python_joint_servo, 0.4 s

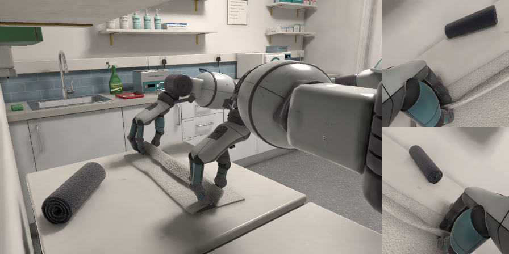R joints 111 35 -67 81 77 -58 -2, 933 -80 885, 10 10 -99, 71 69 14, 17, tips 22 39 153, 30 75 156, 6 78 155. L joints 132 50 -95 126 61 -105 116, 674 197 883, -1 0 -100, -72 -69 1, 15, tips 23 -39 153, 30 -74 155, 6 -75 155. Torso joints 283. Camera 590 792 1200, 20 -95 -26, -98 -20 -3
right.servo_j([1.945, 0.616, -1.161, 1.422, 1.350, -1.005, -0.040])
right.gripper.move(0.017)
right.move_thumb(0.022, 0.039, 0.153)
right.move_index(0.030, 0.075, 0.156)
right.move_middle(0.006, 0.078, 0.155)
left.servo_j([2.302, 0.866, -1.650, 2.194, 1.058, -1.838, 2.021])
left.gripper.move(0.015)
left.move_thumb(0.023, -0.039, 0.153)
left.move_index(0.030, -0.074, 0.155)
left.move_middle(0.006, -0.075, 0.155)
torso.move(0.283)

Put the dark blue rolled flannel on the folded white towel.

right.servo_j([1.937, 0.648, -1.153, 1.464, 1.352, -1.012, -0.031])
right.gripper.move(0.037)
right.move_thumb(0.021, 0.030, 0.153)
right.move_index(0.030, 0.086, 0.155)
right.move_middle(0.006, 0.087, 0.155)
left.servo_j([2.299, 0.869, -1.629, 2.207, 1.096, -1.818, 1.987])
left.gripper.move(0.036)
left.move_thumb(0.021, -0.029, 0.153)
left.move_index(0.030, -0.086, 0.155)
left.move_middle(0.006, -0.087, 0.155)
